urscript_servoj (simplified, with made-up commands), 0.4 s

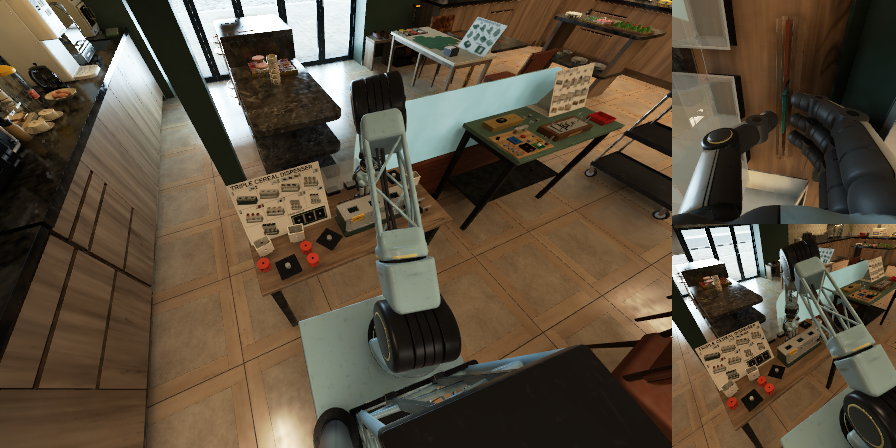R joints 7 55 -13 91 29 30 135, 803 -204 66, 15 1 -99, -98 -11 -15, 15, tips 0 -20 175, 30 17 178, 0 18 178, -30 18 178. Torso joints 555. Base. Camera 11 181 938, 57 -18 -80, -30 -96 0
servoj([0.1263, 0.9622, -0.2355, 1.5812, 0.5055, 0.5212, 2.3554])
rq_move(230)
set_thumb([0.000, -0.020, 0.175])
set_index([0.030, 0.017, 0.178])
set_middle([0.000, 0.018, 0.178])
set_ring([-0.030, 0.018, 0.178])
set_torso([0.555])
set_base([0.000, 0.000, 0.0000])

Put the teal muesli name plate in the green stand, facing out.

servoj([0.1332, 0.9912, -0.2240, 1.5717, 0.5170, 0.4988, 2.3449])
rq_move(231)
set_index([0.030, 0.018, 0.178])
set_middle([0.000, 0.019, 0.178])
set_base([0.000, 0.000, 0.0001])
